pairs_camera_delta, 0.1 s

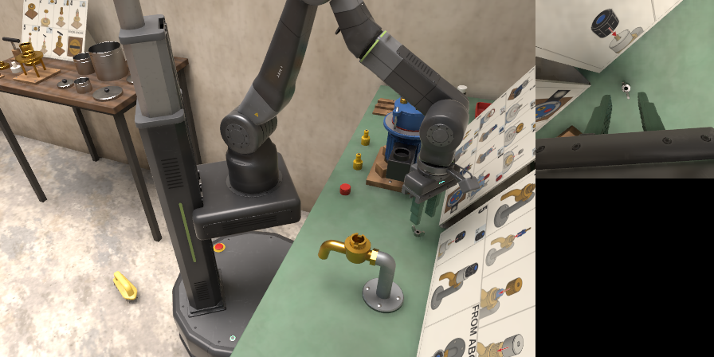R 341 79 901, 6 79 62, -86 35 -36, 34. Base. Camera 1459, -6 -79 -61

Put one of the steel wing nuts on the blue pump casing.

position x=+0 y=+7 z=+5 rotation rx=-0.1 ry=+0.0 rz=-0.1 | base forward=+0 left=+0 turn_left=+0.0
